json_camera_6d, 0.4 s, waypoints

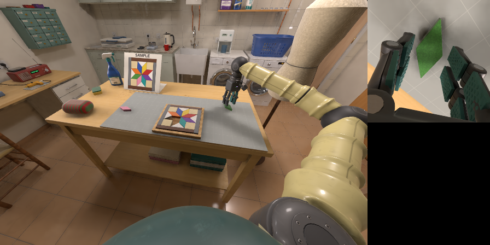R 309 -144 834, 0 75 66, -93 24 -27, 47. Base. Head -22 41. Camera 1362, 0 -75 -66
{"arm": {"position": [0.309, -0.144, 0.834], "rotation": [0.364, 0.615, -0.699, -0.931, 0.240, -0.274], "gripper": 0.047}, "base": [0.000, 0.000, 0.000], "head": [-0.387, 0.720]}

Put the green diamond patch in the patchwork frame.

{"arm": {"position": [0.307, -0.129, 0.847], "rotation": [0.364, 0.616, -0.699, -0.931, 0.240, -0.274], "gripper": 0.047}, "base": [0.000, 0.000, 0.000], "head": [-0.387, 0.720]}
